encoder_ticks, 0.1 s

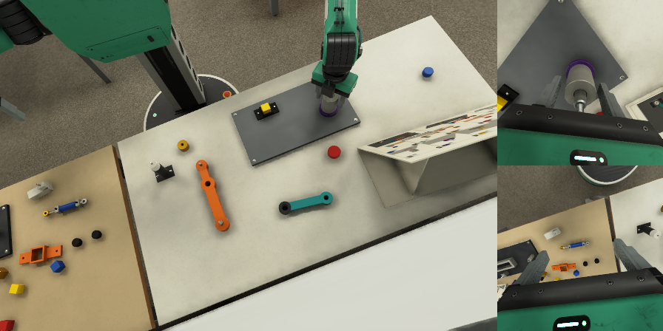R joints 112 64 -78 126 118 -109 67, 399 -290 320, 0 0 -100, 0 100 0, 110. L joints 83 90 -89 110 88 -84 -26, 445 547 74, 1 0 -100, 71 71 0, 62. Torso joints 562. Camera 899 310 891, -36 -5 -93, 23 96 -14
3325,2781,1159,3477,3386,803,2810,110,2989,3076,1040,3295,3048,1093,1755,62,562

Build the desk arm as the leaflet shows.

3325,2781,1159,3477,3386,803,2810,110,2991,3077,1043,3296,3050,1088,1754,62,562
